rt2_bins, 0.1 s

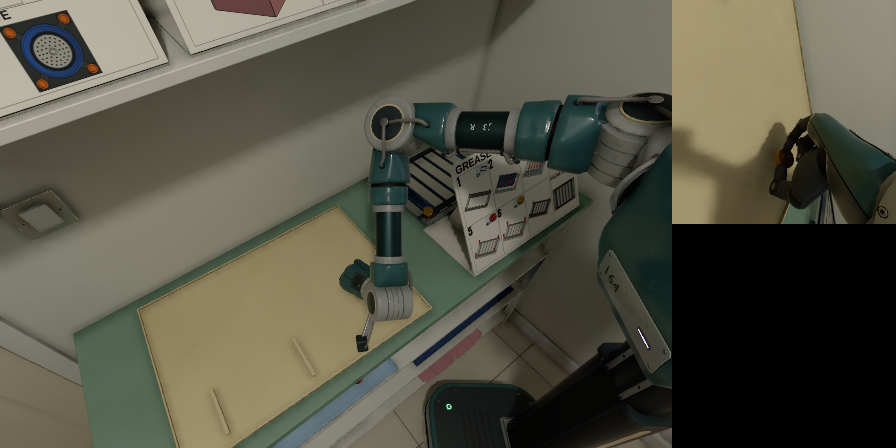R 419 -232 874, -26 -48 -84, 87 -50 2, 11, tips 18 28 106, 18 65 108, 6 45 63, -10 43 56, -22 42 51. Base. Camera 416 225 1649, 8 -65 -76, -100 -4 -7

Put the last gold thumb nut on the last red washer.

0 131 132 129 119 131 136 255 128 128 128 128 128 128 128 128 128 128 128 128 128 128 128 128 128 128
